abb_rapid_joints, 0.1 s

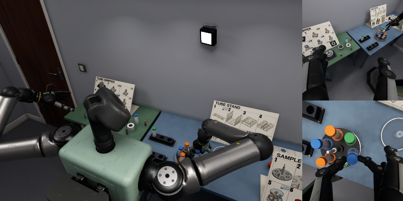R joints 106 51 -125 111 -50 -7 -149, 555 -243 129, 28 14 -95, 44 -90 0, 24, tips 0 -23 145, 23 83 143, 0 19 146, -23 83 143. L joints 96 132 -63 120 -66 47 157, 318 500 453, 70 -46 -54, -58 -81 -6, 126, tips 0 76 145, 23 -74 147, 0 -74 147, -23 -74 147. Torso joints 833. Base. Camera -285 -368 1092, 73 38 -57, 44 -90 -4
T_ROB_R: MoveAbsJ [106.5,50.7,-124.7,110.5,-50.4,-7.0,-149.4], vmax, fine, tool0;
T_ROB_R: g_MoveTo 24.0;
T_ROB_R: Set_thumb [0.0,-22.8,144.8];
T_ROB_R: Set_index [23.0,83.0,142.6];
T_ROB_R: Set_middle [0.0,18.9,146.5];
T_ROB_R: Set_ring [-23.0,82.5,142.7];
T_ROB_L: MoveAbsJ [96.5,131.6,-62.9,120.3,-65.9,46.8,156.7], vmax, fine, tool0;
T_ROB_L: g_MoveTo 126.1;
T_ROB_L: Set_thumb [0.0,75.7,144.9];
T_ROB_L: Set_index [23.0,-74.1,146.5];
T_ROB_L: Set_middle [0.0,-74.1,146.5];
T_ROB_L: Set_ring [-23.0,-74.1,146.5];
Set_torso [832.8];
Set_base [0.0,0.0,0.0];

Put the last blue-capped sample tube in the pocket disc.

T_ROB_R: MoveAbsJ [104.0,50.3,-125.2,109.4,-48.4,-8.4,-150.5], vmax, fine, tool0;
T_ROB_R: g_MoveTo 9.4;
T_ROB_R: Set_thumb [0.0,-16.3,143.1];
T_ROB_R: Set_index [23.0,82.6,142.8];
T_ROB_R: Set_middle [0.0,10.9,143.6];
T_ROB_R: Set_ring [-23.0,83.3,142.5];
T_ROB_L: MoveAbsJ [96.5,131.6,-62.9,120.3,-65.9,46.8,156.6], vmax, fine, tool0;
Set_base [-0.1,-0.1,0.0];
